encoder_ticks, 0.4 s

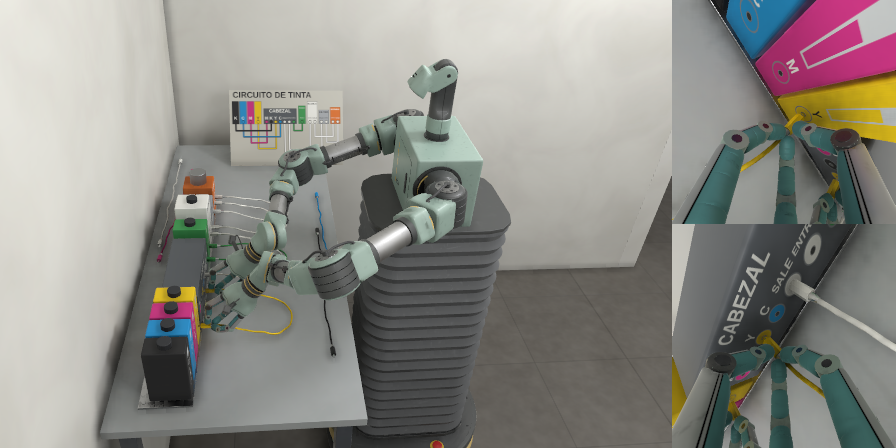R joints 74 -2 -99 74 61 -88 -64, 623 90 58, 64 0 -77, -77 0 -64, 9, tips 0 -21 147, 9 -1 145, -8 -3 144. L joints 87 40 -118 101 49 -60 -72, 625 231 57, 64 0 -77, 77 0 64, 8, tips 0 20 147, 9 -1 144, -7 0 143. Torso joints 428. Base. Camera 473 1418 1181, -11 -82 -56, -99 10 4
2889,2022,920,2893,2741,1051,1314,9,0,-21,147,9,-1,145,-8,-3,144,3033,2505,703,3193,2608,1364,1224,8,0,20,147,9,-1,144,-7,0,143,428,0,0,2048

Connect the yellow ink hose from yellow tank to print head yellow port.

2889,2019,921,2874,2738,1067,1297,10,-1,-21,147,-6,-5,138,7,-7,136,3034,2497,703,3172,2613,1378,1210,5,0,20,146,-2,-1,139,8,5,133,428,0,0,2048
